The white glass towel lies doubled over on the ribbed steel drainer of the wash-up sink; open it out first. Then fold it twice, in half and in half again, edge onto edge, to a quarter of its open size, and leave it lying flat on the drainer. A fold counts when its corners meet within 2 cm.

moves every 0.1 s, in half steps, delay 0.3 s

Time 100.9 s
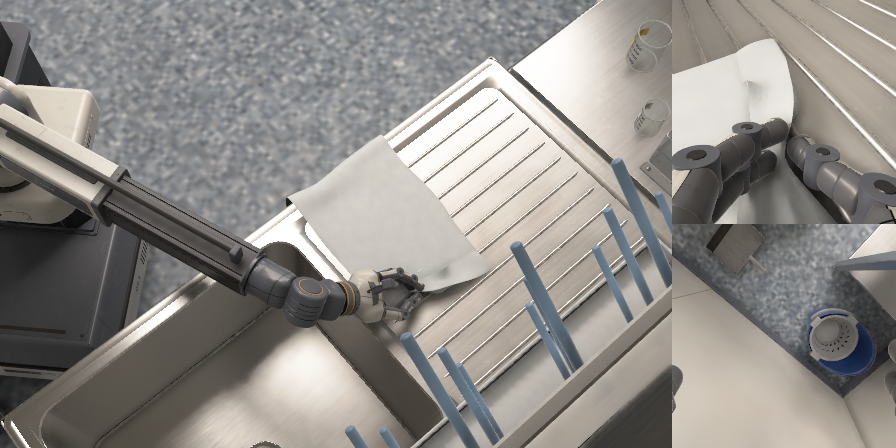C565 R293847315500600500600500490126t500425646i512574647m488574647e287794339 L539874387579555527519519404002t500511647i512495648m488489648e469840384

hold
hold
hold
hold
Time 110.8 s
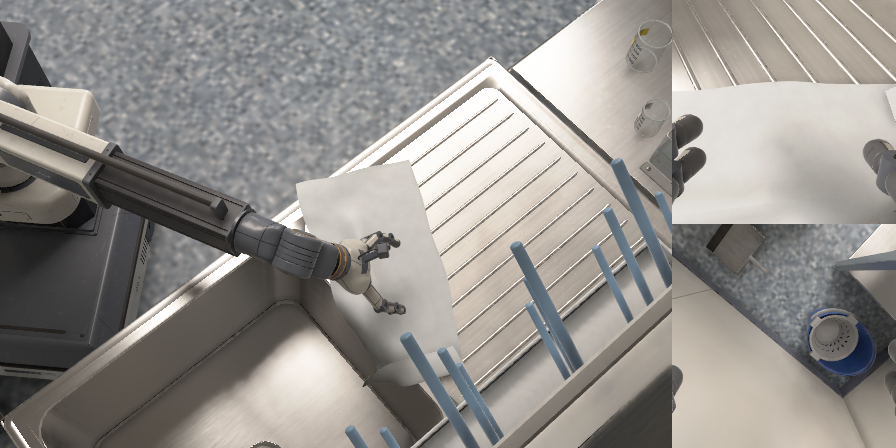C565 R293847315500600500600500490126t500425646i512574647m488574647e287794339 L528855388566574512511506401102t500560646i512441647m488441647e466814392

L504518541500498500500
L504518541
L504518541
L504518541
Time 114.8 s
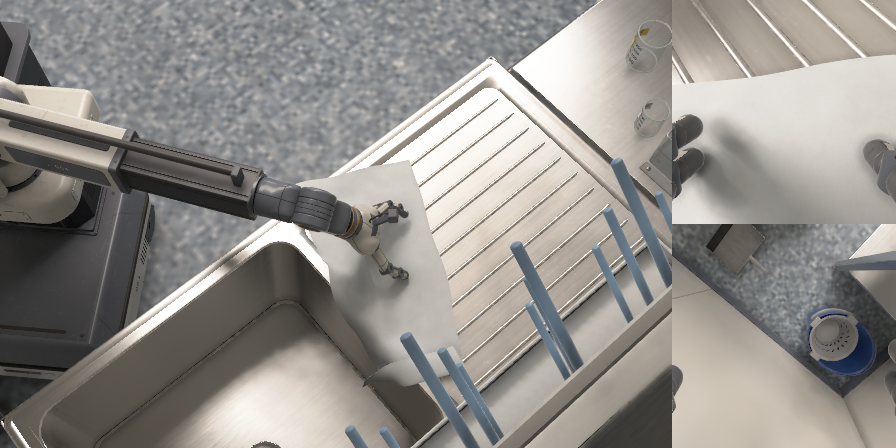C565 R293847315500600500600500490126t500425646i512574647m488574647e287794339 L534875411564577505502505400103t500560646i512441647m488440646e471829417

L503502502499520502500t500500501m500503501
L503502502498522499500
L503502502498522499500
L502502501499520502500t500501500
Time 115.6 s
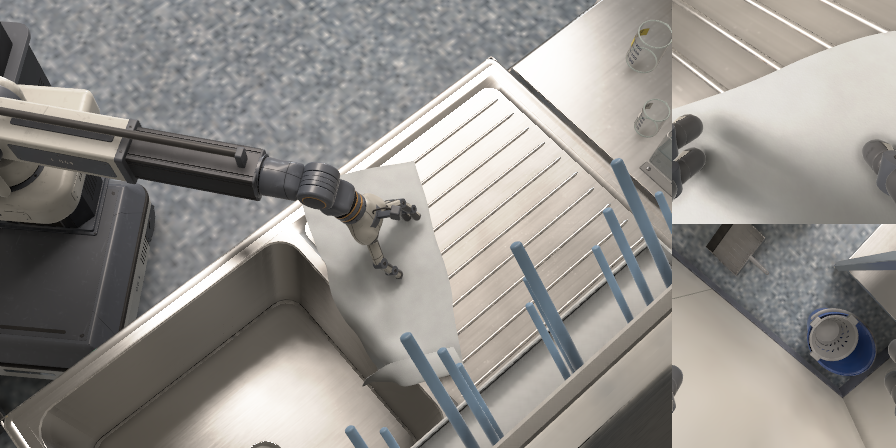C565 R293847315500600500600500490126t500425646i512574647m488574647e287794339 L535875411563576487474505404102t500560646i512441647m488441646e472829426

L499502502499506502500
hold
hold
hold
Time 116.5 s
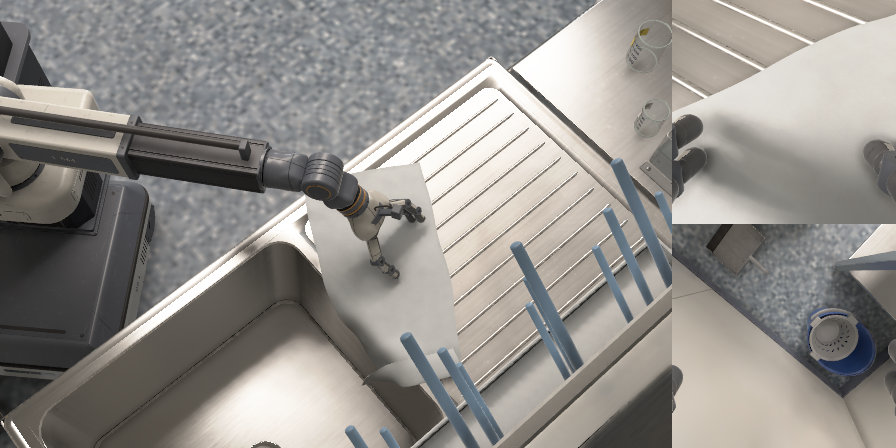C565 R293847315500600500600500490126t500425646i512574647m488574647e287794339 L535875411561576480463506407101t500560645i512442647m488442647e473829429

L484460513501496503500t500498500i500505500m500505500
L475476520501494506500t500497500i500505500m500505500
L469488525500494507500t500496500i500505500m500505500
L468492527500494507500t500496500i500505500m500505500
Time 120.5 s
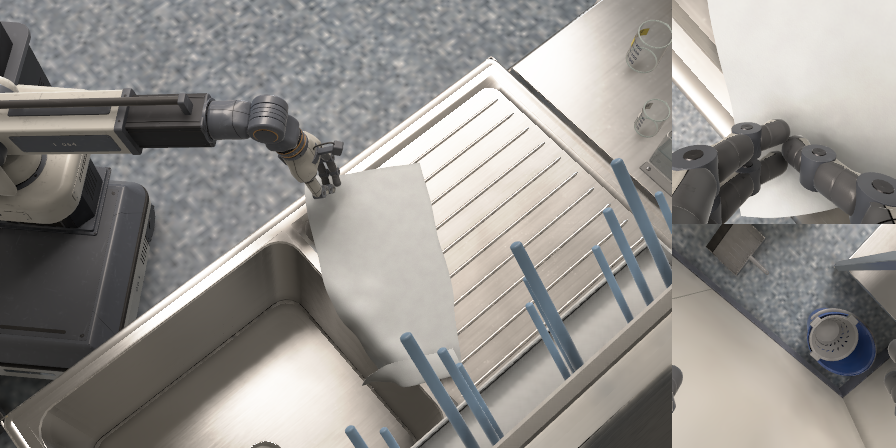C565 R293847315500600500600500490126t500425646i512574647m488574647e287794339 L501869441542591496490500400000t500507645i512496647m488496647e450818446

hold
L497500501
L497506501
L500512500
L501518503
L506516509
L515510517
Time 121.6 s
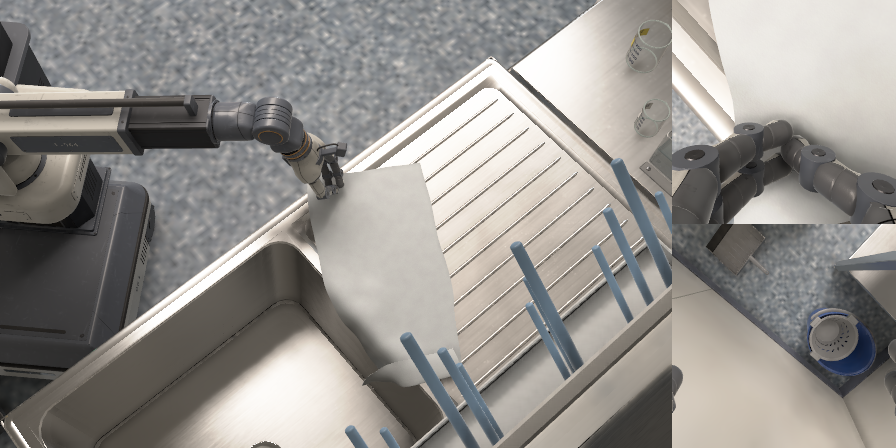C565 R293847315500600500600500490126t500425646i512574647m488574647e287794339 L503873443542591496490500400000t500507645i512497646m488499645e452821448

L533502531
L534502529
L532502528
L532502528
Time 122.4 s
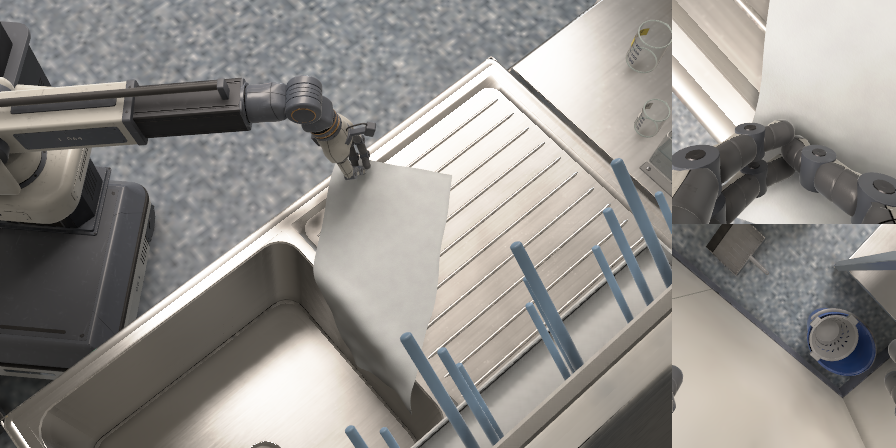C565 R293847315500600500600500490126t500425646i512574647m488574647e287794339 L515873453542591495490499400000t500507645i512498645m488501644e465821456

L532502528
L532502528
L529502526
L522502521
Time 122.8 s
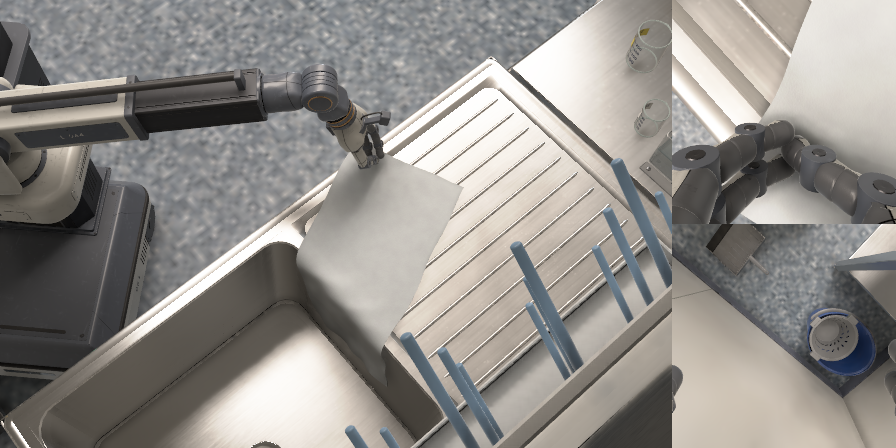C565 R293847315500600500600500490126t500425646i512574647m488574647e287794339 L523873459542591495490500400000t500507645i512498645m488501645e472821461

L513502516
hold
L501502503
hold
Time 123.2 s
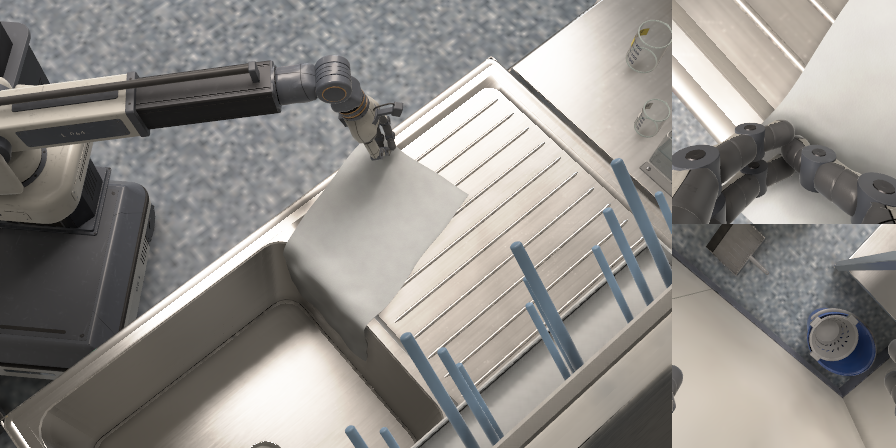C565 R293847315500600500600500490126t500425646i512574647m488574647e287794339 L529873464542591495490500400000t500507645i512498645m488501645e478821465

hold
hold
hold
L504502505
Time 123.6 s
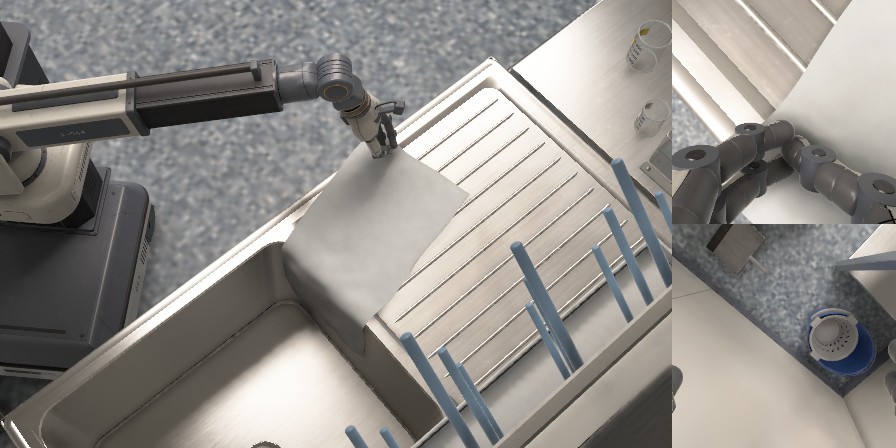C565 R293847315500600500600500490126t500425646i512574647m488574647e287794339 L529873464542591496490500400000t500507645i512498645m488501645e478821466

L510502511
L517502518
L521502523
L522502524
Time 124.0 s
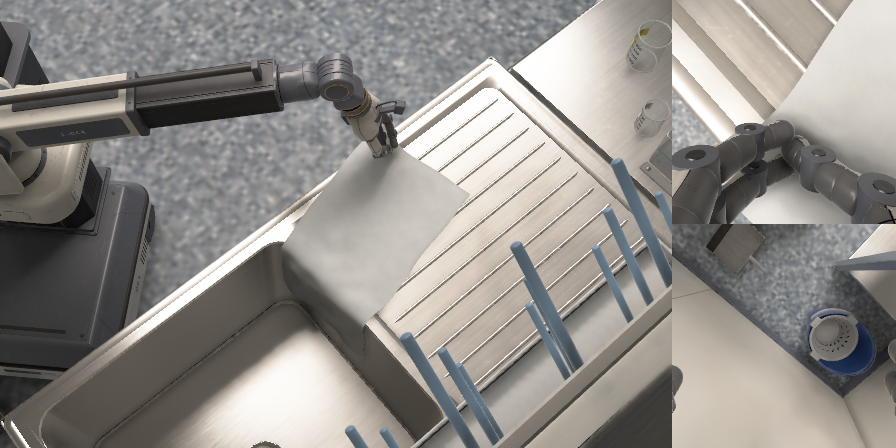C565 R293847315500600500600500490126t500425646i512574647m488574647e287794339 L530873465542591496490500400000t500507645i512498645m488501645e479821466

L524502525
L524502525501500496500
L521502526498500492500
L521502526499500490500
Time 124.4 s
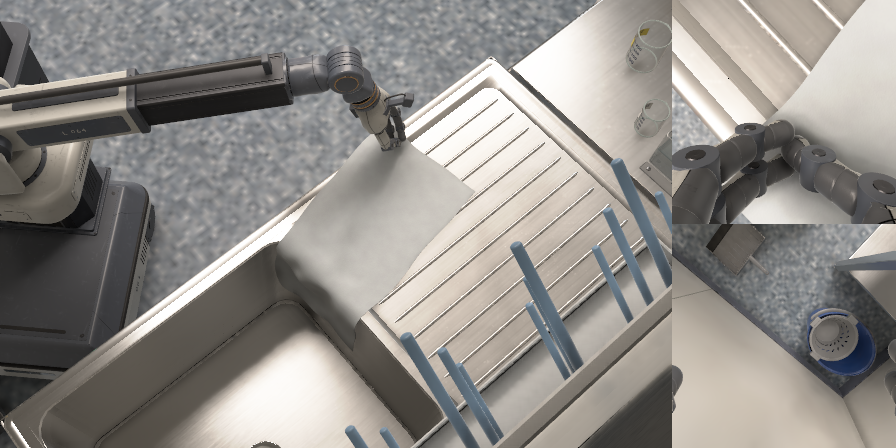C565 R293847315500600500600500490126t500425646i512574647m488574647e287794339 L534873469542591495490499400000t500507645i512498645m488501645e483821469

L522502524499500490500
L520502520500500493500
L513502516500500493500
hold
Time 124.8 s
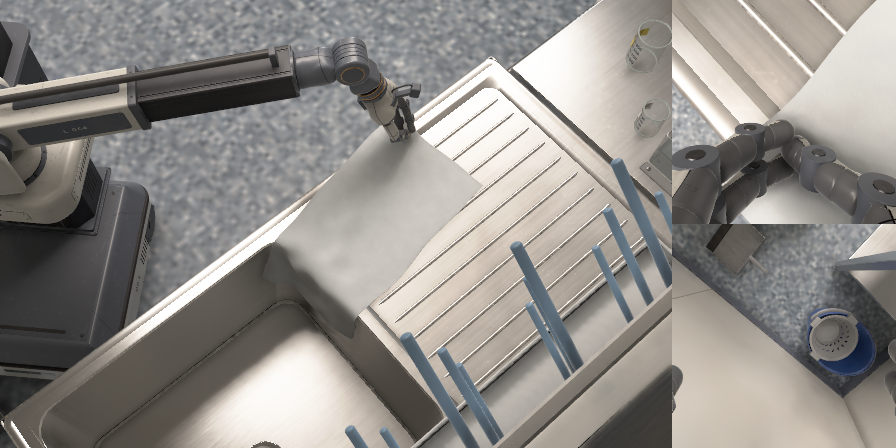C565 R293847315500600500600500490126t500425646i512574647m488574647e287794339 L539873473547588495490500400000t500507645i512498645m488501645e485822474

hold
hold
hold
hold
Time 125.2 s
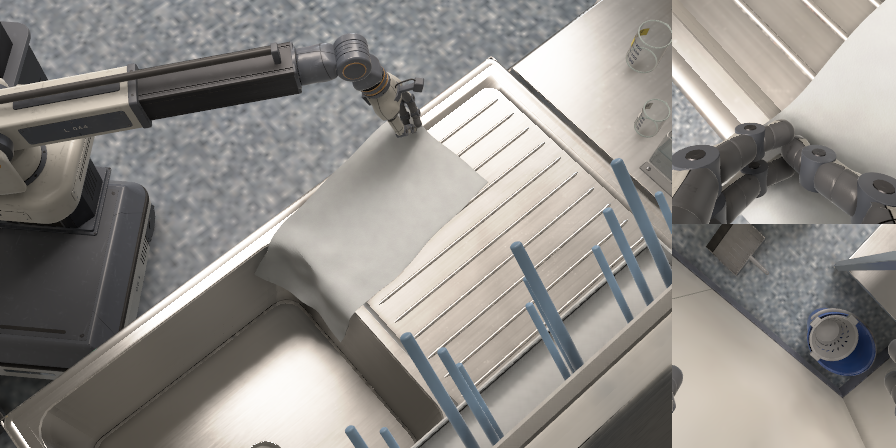C565 R293847315500600500600500490126t500425646i512574647m488574647e287794339 L541873476550587495490500400000t500507645i512498645m488501645e486823476

L499490502
L500476500
L497464486
L493462467499500497500
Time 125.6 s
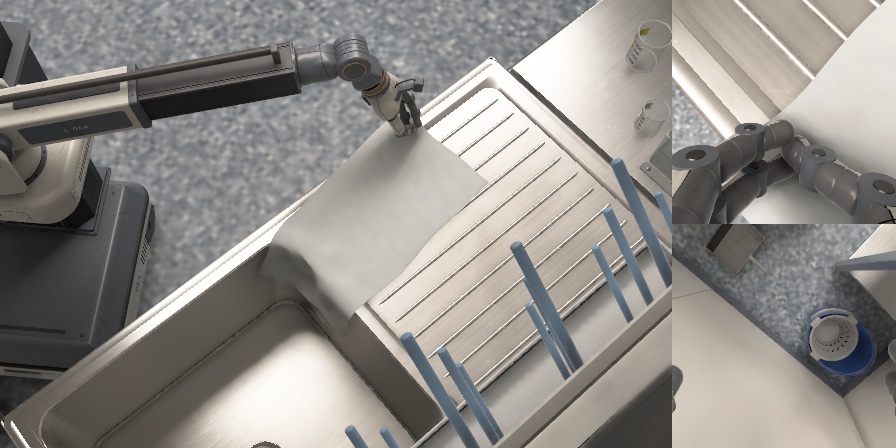C565 R293847315500600500600500490126t500425646i512574647m488574647e287794339 L541873476550586495490500400000t500507645i512498645m488501645e486823476

L490476441500500493500
L488490423499500490500i500503499m500502499
L487498410499500490500t500498499i500501500m500499500
L485500409498500492500
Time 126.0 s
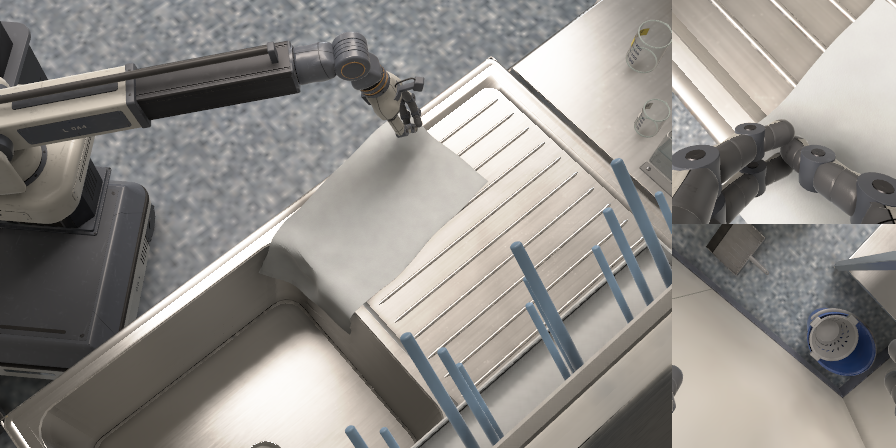C565 R293847315500600500600500490126t500425646i512574647m488574647e287794339 L541868473550586495490500400000t500507645i512498645m488499646e485818474

L487502410498500492500i500501500
L486502412499500490500
L486504422499500490500
L488510435
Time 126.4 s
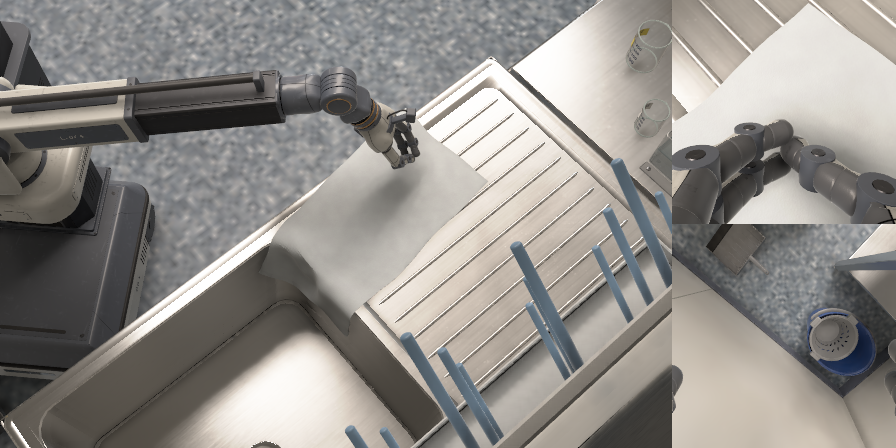C565 R293847315500600500600500490126t500425646i512574647m488574647e287794339 L539867453556582494490500400000t500507645i512497646m488498646e480819459

L493520462498500496500
L498526484
L502526501
L508522505500500500500
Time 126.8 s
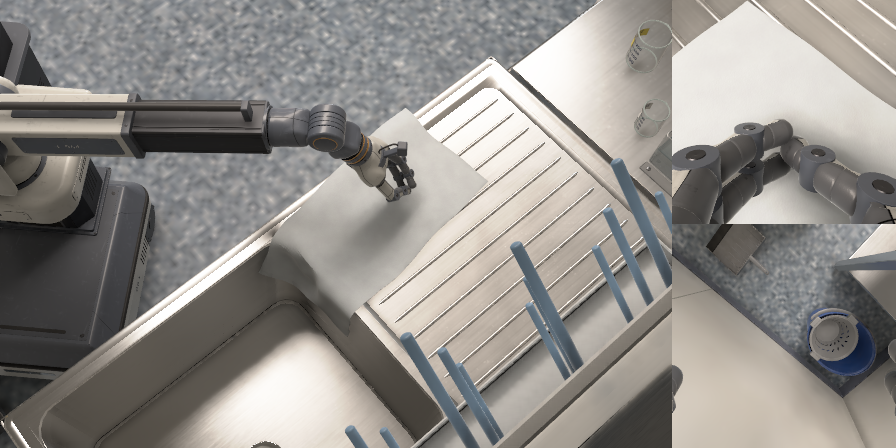C565 R293847315500600500600500490126t500425646i512574647m488574647e287794339 L536869438561579494490500400000t500507645i512497646m488498646e475823446

L519512515
L529508521t500497499i500503499m500502500
L537506527t500495498i500504498m500503500
L539506528
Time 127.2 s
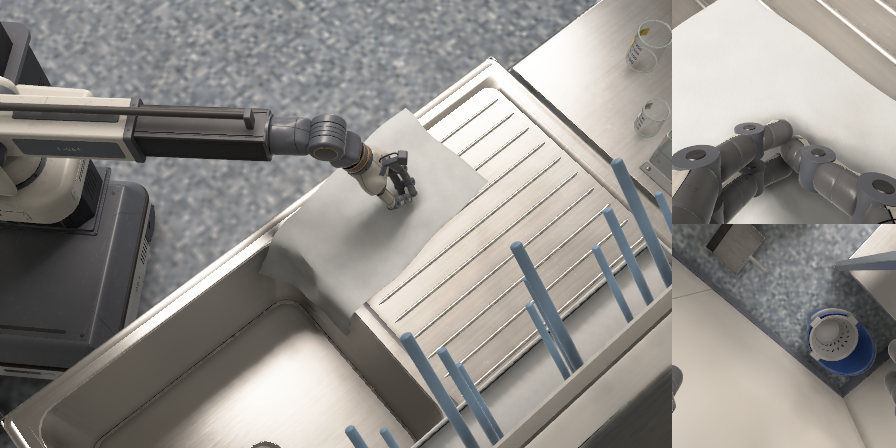C565 R293847315500600500600500490126t500425646i512574647m488574647e287794339 L537874437561579494491499400000t500507645i512497646m488499645e475828444

L540506531501500498500m500501501
L540506531501500496500
L538506530499500490500
L536506528499500487500
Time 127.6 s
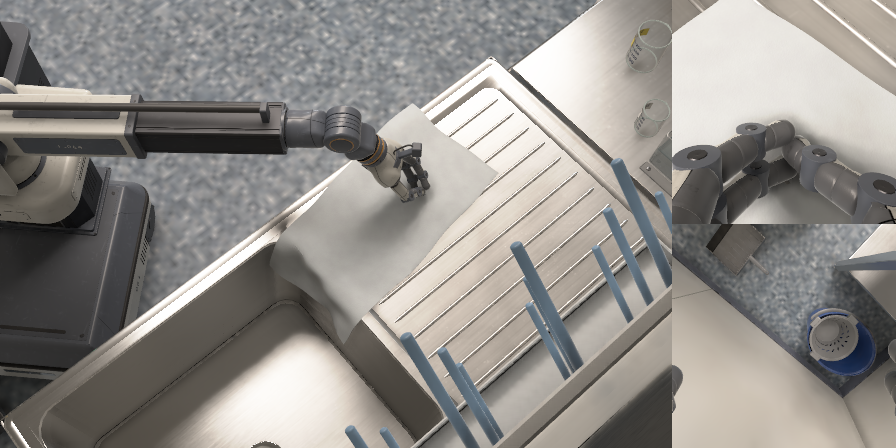C565 R293847315500600500600500490126t500425646i512574647m488574647e287794339 L545874442561579493490499400000t500507645i512499646m488502644e482828448

L530506524499500487500
L521506519499500490500
L511506512
hold
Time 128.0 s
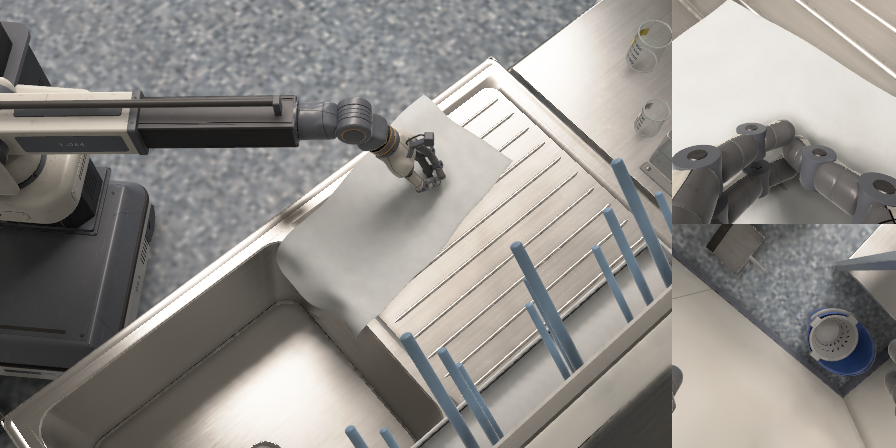C565 R293847315500600500600500490126t500425646i512574647m488574647e287794339 L552874447566575493490499400000t500507645i512499646m488502644e487830453

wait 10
L502506504501500498500
L507506504501500496500
L513506509500500493500
L523506513500500486500
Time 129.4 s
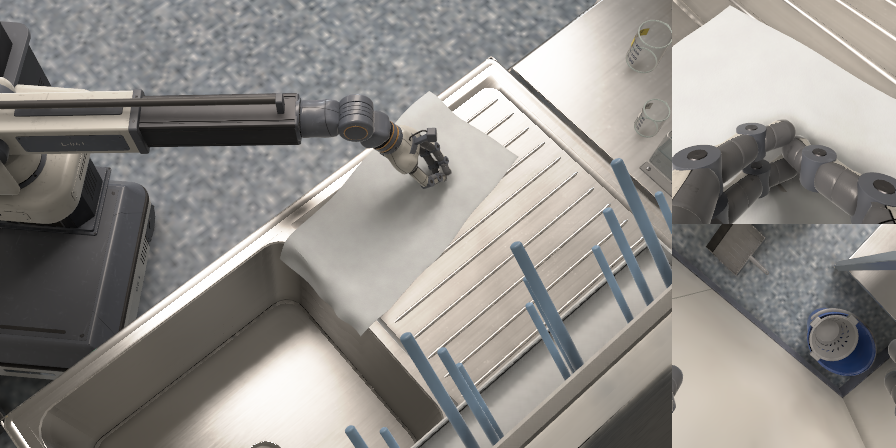C565 R293847315500600500600500490126t500425646i512574647m488574647e287794339 L555874449569572492490499400000t500507645i512499646m488503644e487831455

L529506514499500480500
L526506512499500480500
L518506509498498484500
L510506507499500490500
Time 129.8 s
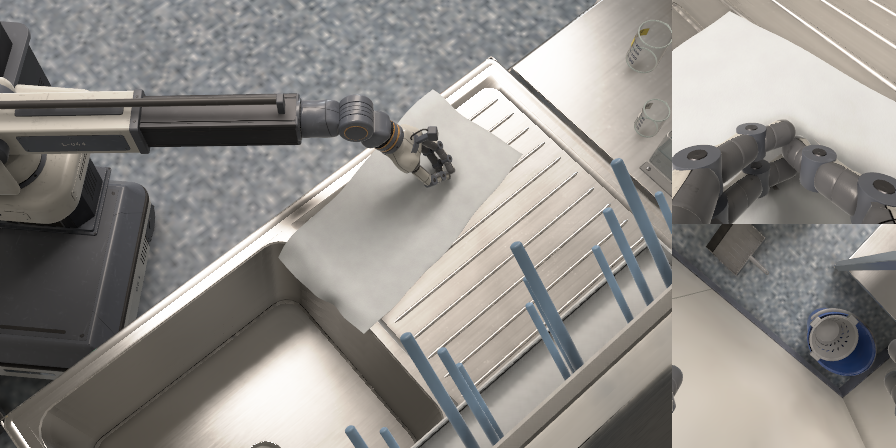C565 R293847315500600500600500490126t500425646i512574647m488574647e287794339 L557874450573568492490499400000t500507645i512499646m488502644e488833456

L505506503501500496500
hold
hold
hold
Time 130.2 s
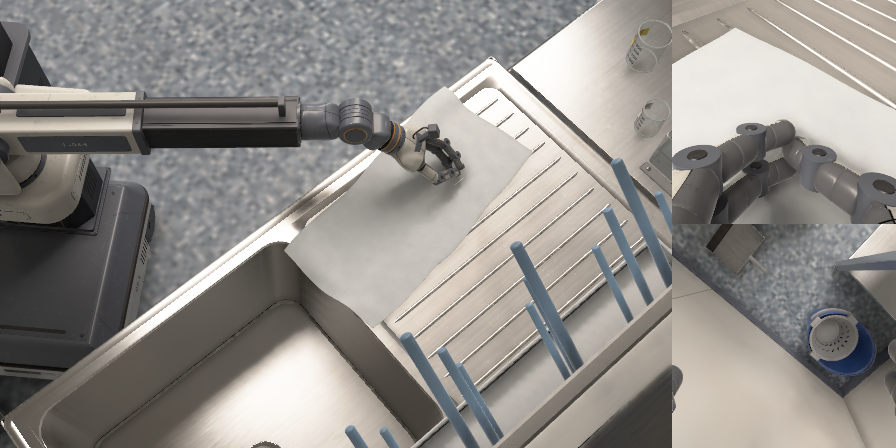C565 R293847315500600500600500490126t500425646i512574647m488574647e287794339 L561874452580559492490499400000t500507645i512499646m488502645e487838457

hold
L505506503499498497500
L510506507500496493500
L516506508500496486500
L521506511499496480500
L520506510499496480500
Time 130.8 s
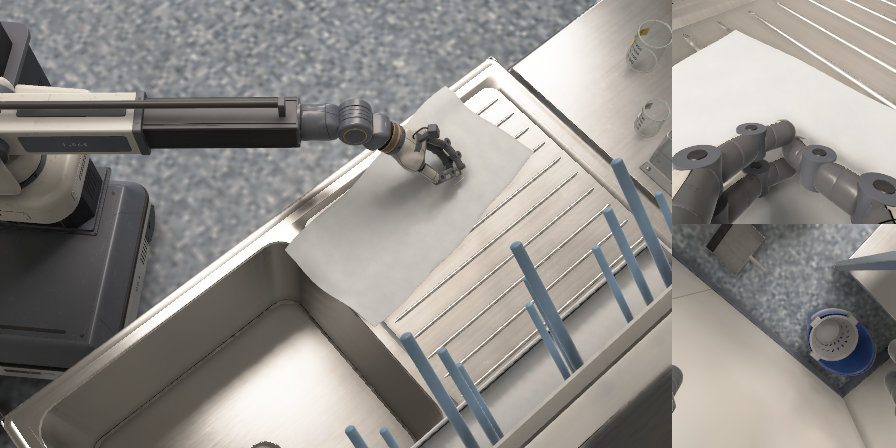C565 R293847315500600500600500490126t500425646i512574647m488574647e287794339 L562874452581558492491500400000t500507645i512499646m488502645e487839457

L515506507498498484500
L507506504
hold
L501504503501500498500
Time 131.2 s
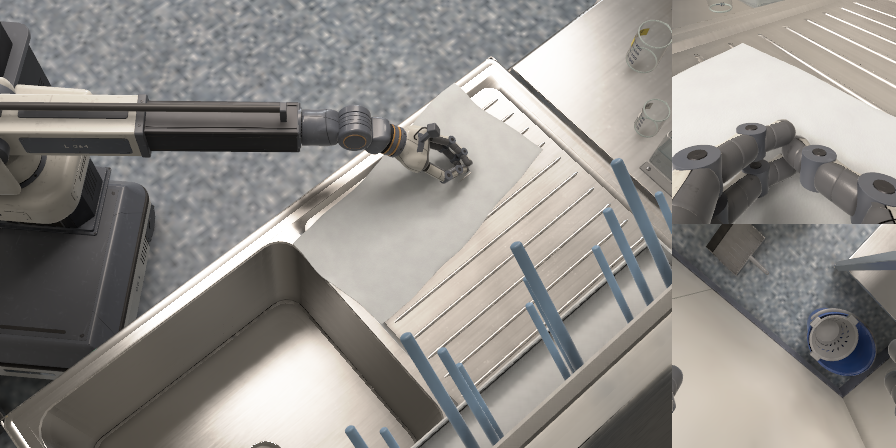C565 R293847315500600500600500490126t500425646i512574647m488574647e287794339 L566874453588547494494499400000t500507645i512499646m488502645e487844458

hold
hold
L500504500
hold
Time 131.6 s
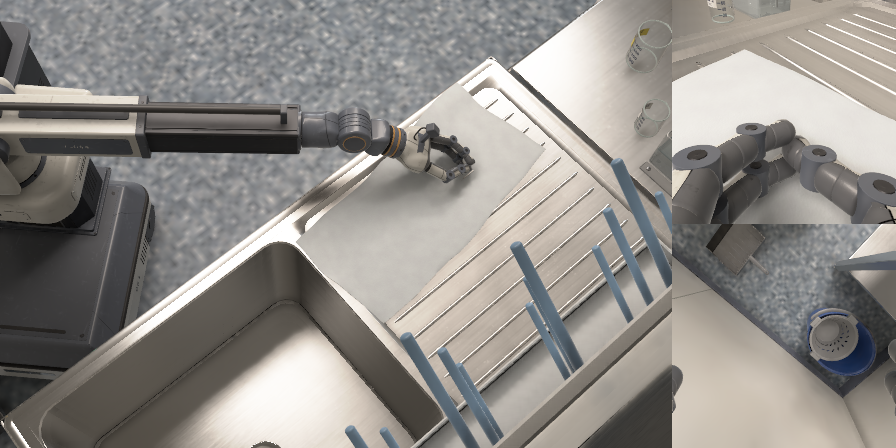C565 R293847315500600500600500490126t500425646i512574647m488574647e287794339 L567874454590544494494499400000t500507645i512499646m488502645e487846458

hold
L497496501
L492486497501500503500t500500499i500497500m500495501
L478472490501504506500t500513501i500483502m500481503
L461460479502508508500t500523500i500473501m500475501
L438460467504514517500t500525501i500478501m500472501
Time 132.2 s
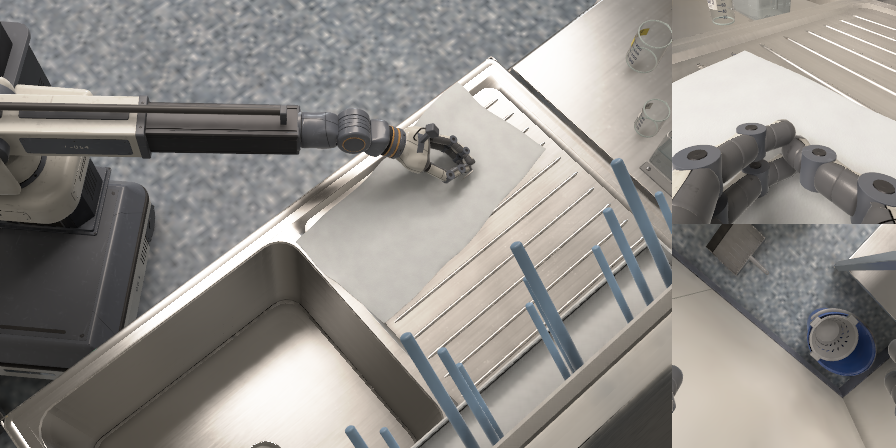C565 R293847315500600500600500490126t500425646i512574647m488574647e287794339 L567874454590543494494500400000t500507645i512499646m488501645e487846458

L422466454505520522500i500480500m500479500
L412470448507524526500m500487500
L408474443506524528500
L408476440506524528500
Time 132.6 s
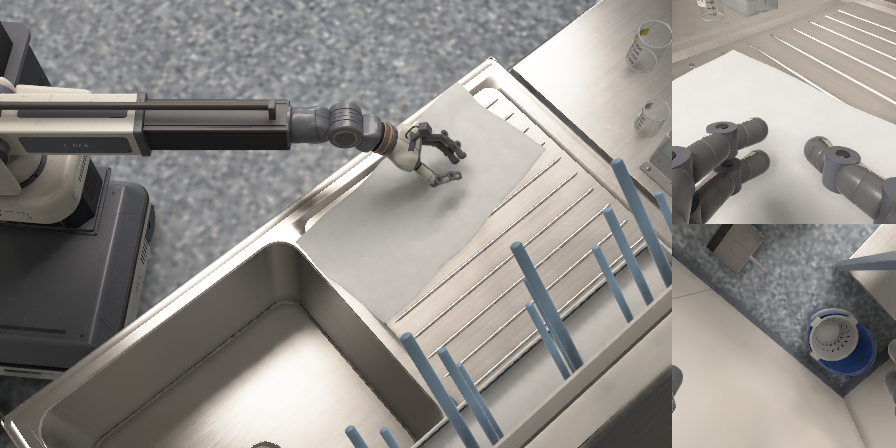C565 R293847315500600500600500490126t500425646i512574647m488574647e287794339 L559868449586550490489500401030t500526646i512478647m488480647e481838456

L408478440506526528500
L409480438508528524500
L411484435510530521500
L412490431512532518500
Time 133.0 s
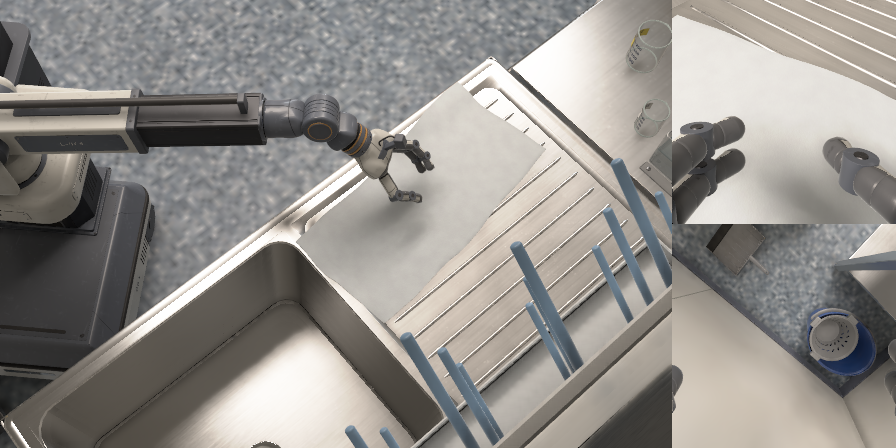C565 R293847315500600500600500490126t500425646i512574647m488574647e287794339 L541864438573565480472501404050t500534646i512467647m488467647e471826452

L413494429512532515500
L414498427513534513500
L414498427514534511500
L417500429512534510500
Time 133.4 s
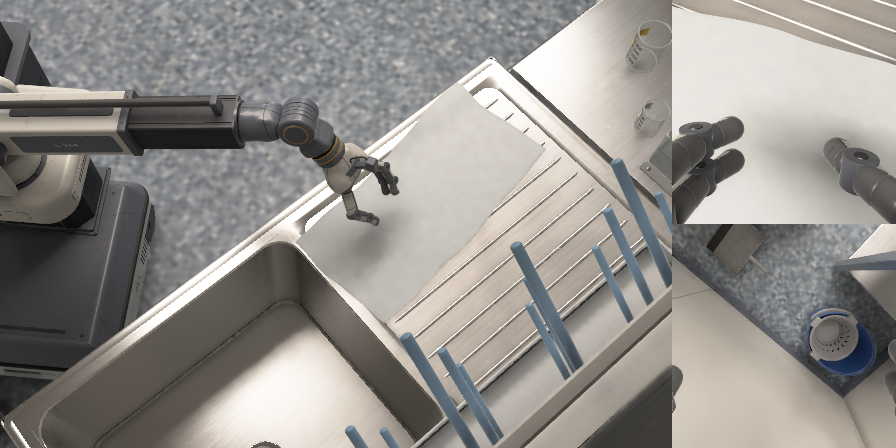C565 R293847315500600500600500490126t500425646i512574647m488574647e287794339 L524861426560575472456502410050t500534646i512467647m488467647e462818445

L421504434512532510500
L438512448509524508500
L455520463507518507500
L474522481
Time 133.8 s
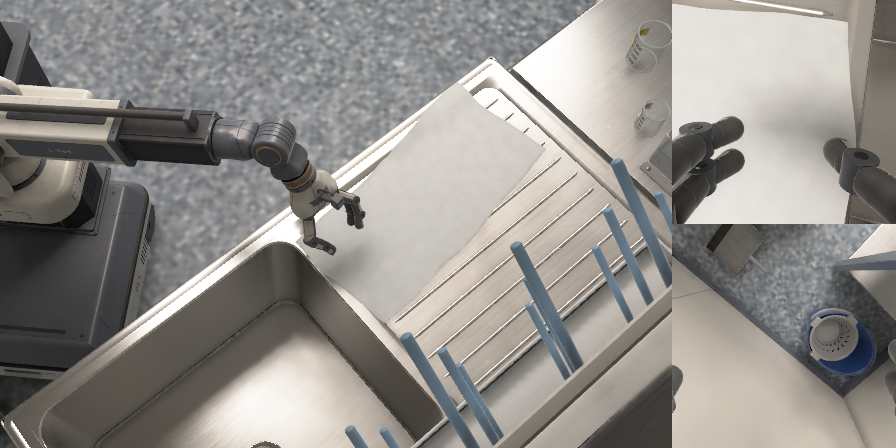C565 R293847315500600500600500490126t500425646i512574647m488574647e287794339 L504862409544584467433506426050t500534646i512467647m488467647e453815435

L490518493501504503500
hold
hold
hold
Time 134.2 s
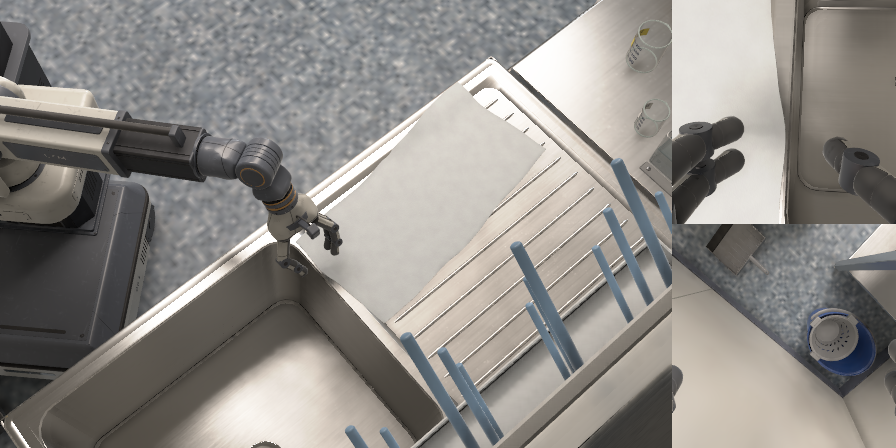C565 R293847315500600500600500490126t500425646i512574647m488574647e287794339 L494865401536587467424507436050t500534646i512467647m488467647e448817428

L499504502
L499512502
L501522503
L501526503
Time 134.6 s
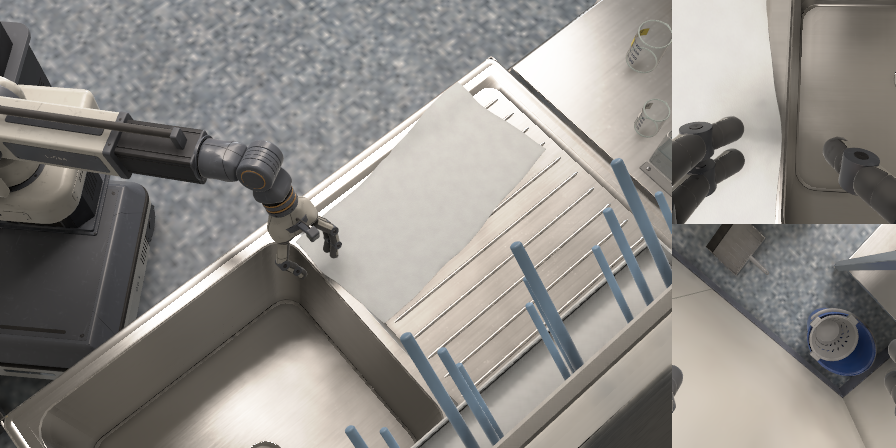C565 R293847315500600500600500490126t500425646i512574647m488574647e287794339 L494867400535587466423506436050t500534646i512467647m488467647e448818428

L499524502
L499516502
L499506502
hold
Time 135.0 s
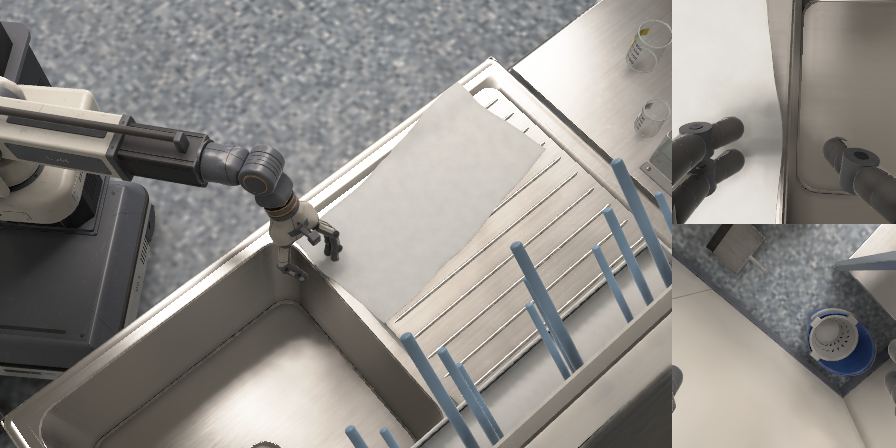C565 R293847315500600500600500490126t500425646i512574647m488574647e287794339 L494872401535587466423506436050t500534646i512467647m488467647e449822428

hold
L501498503t500494500i500506500m500506500
L502498504
L503496507500498500500
L502496504499498502500t500494500i500506500m500506500
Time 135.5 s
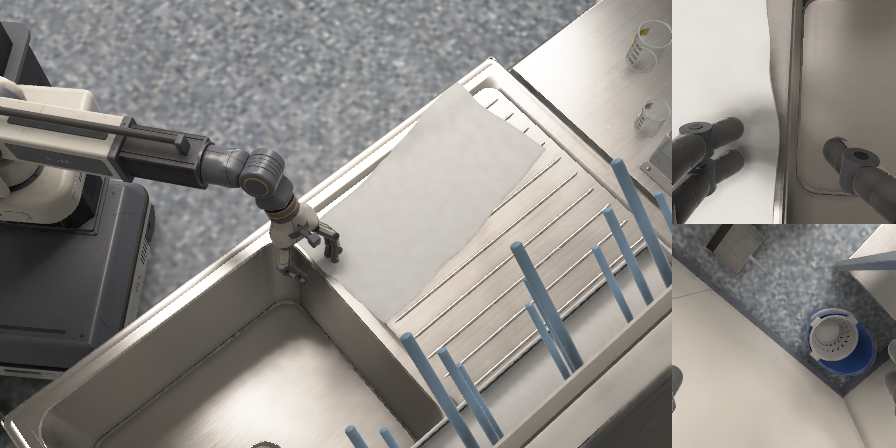C565 R293847315500600500600500490126t500425646i512574647m488574647e287794339 L494874401535587466423506436050t500534646i512467647m488467647e448824428

L504496505t500494500i500506500m500506500
L504498505497498501500t500494500i500506500m500506500
L504498505t500494500i500506500m500506500
L504498505500498500500t500494500i500506500m500506500
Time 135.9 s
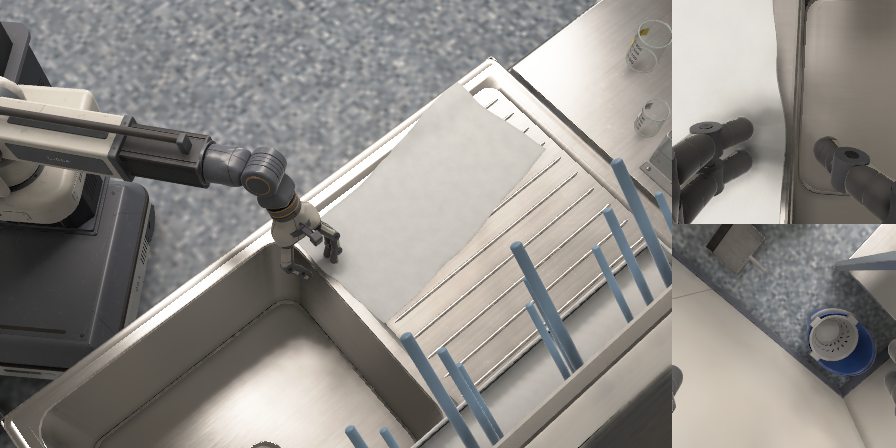C565 R293847315500600500600500490126t500425646i512574647m488574647e287794339 L495874401535588467424506435036t500527646i512474647m488473647e449824429

L504498505t500494500i500506500m500506500
L502498504501502498500t500494500i500506500m500506500
L499498504505514496500t500494500i500506500m500506500
L498496506508524491500t500494500i500506500m500506500
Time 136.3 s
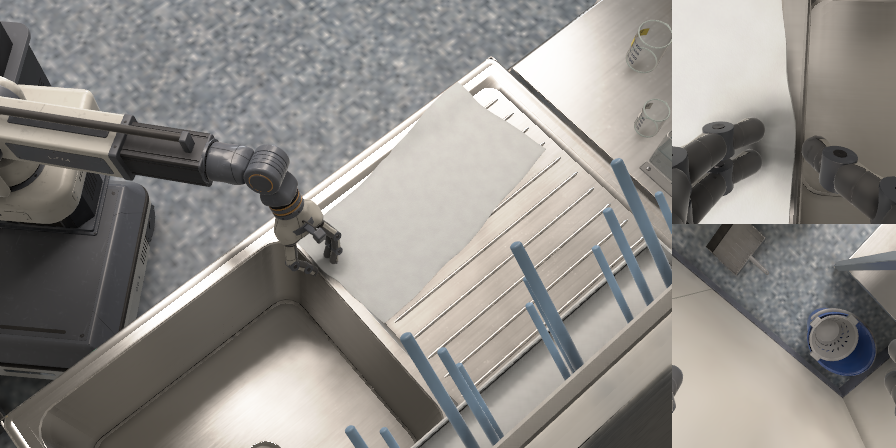C565 R293847315500600500600500490126t500425646i512574647m488574647e287794339 L496874402535587467425505435023t500519646i512481647m488479647e450824430

L498496506507518493500t500494500i500506500m500506500
L501494506502508497500t500494500i500506500m500506500
L504492505t500499499i500506499m500506499
L506492506i500506499m500507499
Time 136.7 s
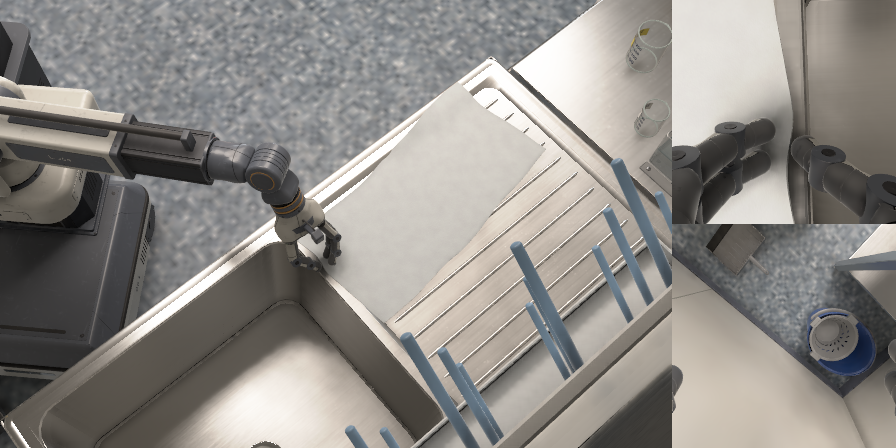C565 R293847315500600500600500490126t500425646i512574647m488574647e287794339 L496874403535587466419510442011t500513646i512486647m488484647e451823430

L506492506i500506499m500506499
L503492507i500505500m500505500
L503492507i500504500m500505500
L502494504i500504500m500505500
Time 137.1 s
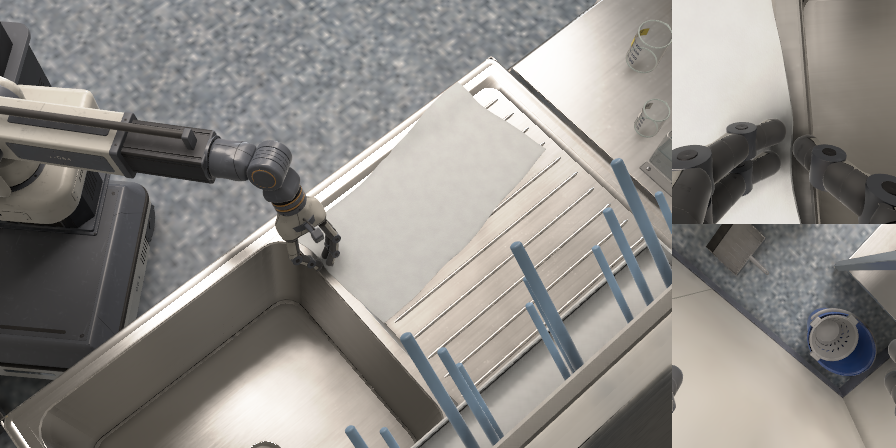C565 R293847315500600500600500490126t500425646i512574647m488574647e287794339 L497873404535587466417511445005t500515647i512494646m488492647e451823431

L502494504i500501500
L501494503t500495498i500502499m500503498
Lt500491497i500505498m500506497
L497496501m500505497
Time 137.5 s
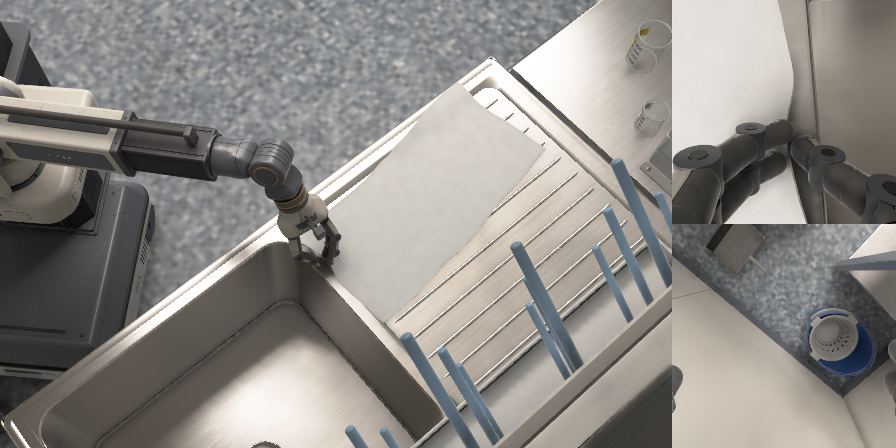C565 R293847315500600500600500490126t500425646i512574647m488574647e287794339 L498872405535587466417512445000t500513646i512498647m488495647e452822432

Li500504498
hold
Li500504498
L496496499504504498500
L495494497506508494500
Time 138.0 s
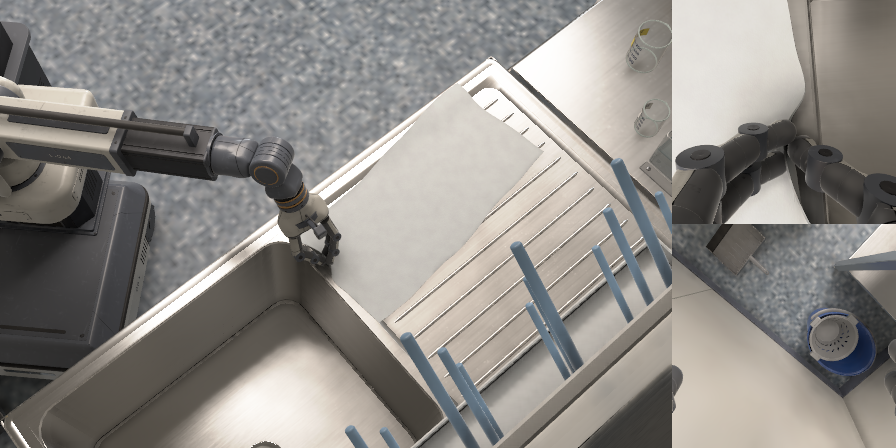C565 R293847315500600500600500490126t500425646i512574647m488574647e287794339 L498872405535587466418512445000t500511646i512499646m488496647e452822432

L492492495511514490500
L488490492515518488500
L484488487519522486500
L483488486520524484500
L481488485521526483500
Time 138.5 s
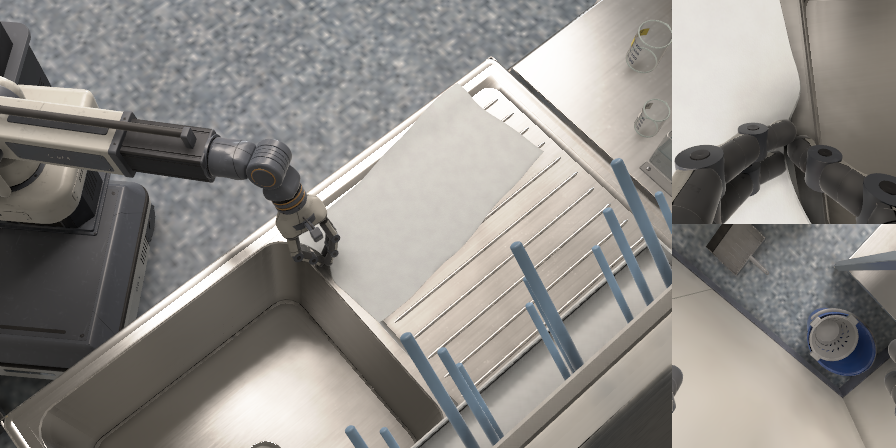C565 R293847315500600500600500490126t500425646i512574647m488574647e287794339 L497872404537587468415517450000t500511645i512499646m488495647e451822430

L481488485521526483500
L478488486521526483500
L476488482521524483500
L473486480519524481500
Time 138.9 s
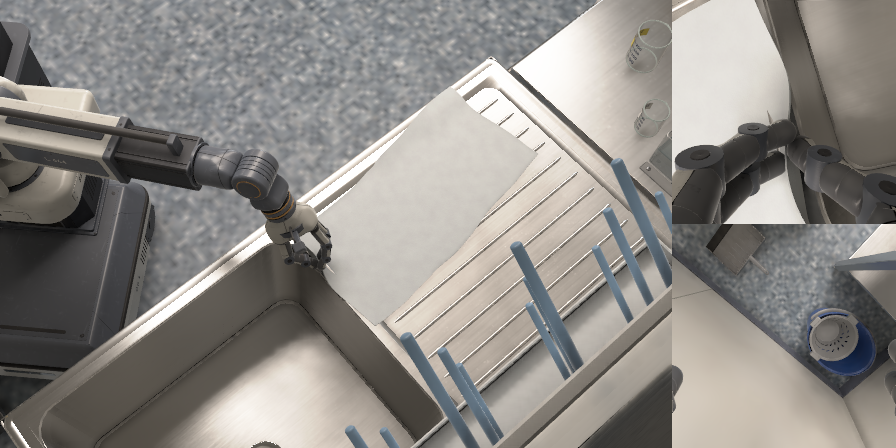C565 R293847315500600500600500490126t500425646i512574647m488574647e287794339 L494870401541587474411533468000t500511645i512499646m488495647e445820425

L469486478516526482500
L466484475515526481500
L464482474514524483500
L463474473511518486500
